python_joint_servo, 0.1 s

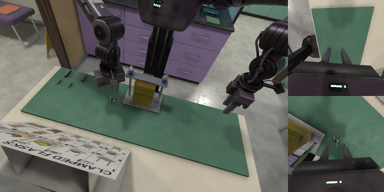R joints 108 28 -126 102 -60 11 -56, 471 -138 942, -1 0 -100, 60 -80 -1, 39. L joints 125 61 -131 107 -76 13 35, 455 336 1024, 0 0 -100, 99 -11 0, 34. Torso joints 790. Base. Camera 873 47 1466, -63 -6 -77, -24 96 12
right.servo_j([1.888, 0.493, -2.206, 1.776, -1.050, 0.184, -0.977])
right.gripper.move(0.039)
left.servo_j([2.184, 1.060, -2.294, 1.862, -1.323, 0.221, 0.611])
left.gripper.move(0.034)
torso.move(0.790)
base.move(0.000, 0.000, 0.000)

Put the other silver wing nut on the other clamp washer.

right.servo_j([1.855, 0.487, -2.217, 1.764, -1.025, 0.153, -0.985])
left.servo_j([2.185, 1.061, -2.294, 1.864, -1.324, 0.221, 0.612])
